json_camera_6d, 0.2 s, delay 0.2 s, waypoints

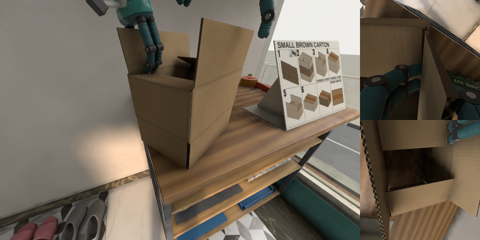R 77 -208 256, -26 68 68, -73 -60 32, 126, tips 0 -96 131, 12 96 133, -12 96 133. L -77 -136 313, 17 81 56, -77 -25 59, 0, tips 0 11 144, 12 -4 145, -12 -4 146. Base. Head -3 32. Camera 258, 0 -85 -53
{"right": {"position": [0.077, -0.208, 0.256], "rotation": [-0.627, 0.419, -0.657, -0.733, -0.602, 0.317], "gripper": 0.126, "thumb": [0.000, -0.096, 0.131], "index": [0.012, 0.096, 0.133], "middle": [-0.012, 0.096, 0.133]}, "left": {"position": [-0.077, -0.136, 0.313], "rotation": [-0.614, 0.530, -0.585, -0.771, -0.247, 0.587], "gripper": 0.000, "thumb": [0.000, 0.011, 0.144], "index": [0.012, -0.004, 0.145], "middle": [-0.012, -0.004, 0.146]}, "base": [0.000, 0.000, 0.000], "head": [-0.052, 0.558]}

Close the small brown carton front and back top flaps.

{"right": {"position": [0.081, -0.202, 0.246], "rotation": [-0.627, 0.413, -0.660, -0.717, -0.637, 0.284], "gripper": 0.126, "thumb": [0.000, -0.090, 0.135], "index": [0.012, 0.091, 0.136], "middle": [-0.012, 0.091, 0.135]}, "left": {"position": [-0.078, -0.136, 0.314], "rotation": [-0.614, 0.531, -0.584, -0.772, -0.249, 0.585], "gripper": 0.000, "thumb": [0.000, -0.005, 0.136], "index": [0.012, 0.004, 0.141], "middle": [-0.012, 0.012, 0.138]}, "base": [0.000, 0.000, 0.000], "head": [-0.052, 0.558]}
